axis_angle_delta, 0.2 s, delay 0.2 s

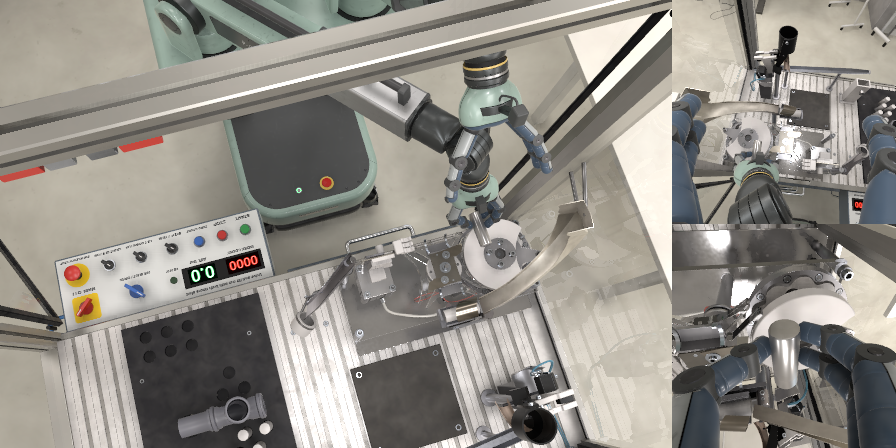R 612 247 1094, 34 17 -93, -6 99 16, 18, tips 0 -17 145, 12 18 147, -12 18 147. L 615 197 1422, 75 3 -66, 8 -100 5, 126, tips 0 75 145, 12 -74 147, -12 -74 147. Camera 823 -123 2298, -22 8 -97, 27 96 2

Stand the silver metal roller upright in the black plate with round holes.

right position: 1.1 -3.1 1.8; rotation: 0.40 -0.12 -0.91 6.7; gripper: 0.3; thumb: 0.0 1.5 -0.6; index: 0.0 -1.2 -0.4; middle: 0.0 -1.3 -0.4
left position: 0.0 0.0 0.0
